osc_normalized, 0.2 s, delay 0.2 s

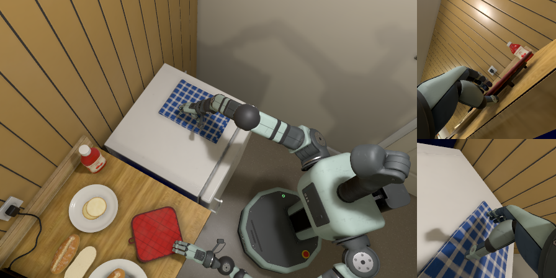R 449 -565 82, 2 0 -100, 71 -70 1, 81, tips 13 -11 103, 18 89 104, 3 90 105, -11 90 102. L 638 -21 89, 68 -48 -55, -45 31 -83, 21, tips 12 -21 105, 17 -55 105, 4 -55 104, -11 -56 102. Camera 609 90 1417, -15 -36 -92, -96 28 5

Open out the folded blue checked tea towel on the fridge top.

[0.000, 0.000, 0.000, 0.000, 0.000, 0.000, -1.00, 0.000, 0.000, 0.000, 0.000, 0.000, 0.000, 0.000, 0.000, 0.000, 0.000, 0.000, 0.000, -0.084, 0.073, 0.000, 0.000, 0.000, 0.000, 0.43, 0.000, 0.000, 0.000, 0.000, -0.008, -0.001, 0.000, 0.000, 0.000, 0.000, -0.006, -0.002]
